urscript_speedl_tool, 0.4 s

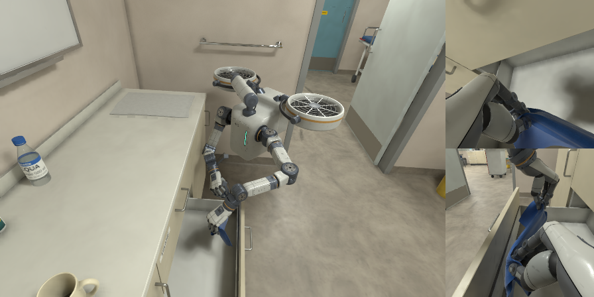R 60 946 883, 60 75 -28, -23 -17 -96, 0, tips 17 36 123, 21 50 126, 3 45 125, -12 47 122, -28 49 109. L -4 938 671, -1 100 -2, 89 1 46, 0, tips 17 -32 124, 21 -46 124, 5 -44 123, -12 -47 122, -28 -49 109. Camera 1570, 2 59 81, 100 -4 0

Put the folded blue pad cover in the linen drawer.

speedl(in_tool([-0.016, -0.017, 0.041, -0.02, 0.16, 0.16]), a=5) # right
rq_move(255) # right
set_thumb([0.000, 0.000, 0.000]) # right
set_index([0.000, 0.000, 0.000]) # right
set_middle([0.000, 0.000, 0.000]) # right
set_ring([0.000, 0.000, 0.000]) # right
set_little([0.000, 0.000, 0.000]) # right
speedl(in_tool([0.009, 0.007, 0.044, 0.00, 0.00, 0.00]), a=5) # left
rq_move(255) # left
set_thumb([0.000, 0.000, 0.000]) # left
set_index([0.000, 0.000, 0.000]) # left
set_middle([0.000, 0.000, 0.000]) # left
set_ring([0.000, 0.000, 0.000]) # left
set_little([0.000, 0.000, 0.000]) # left
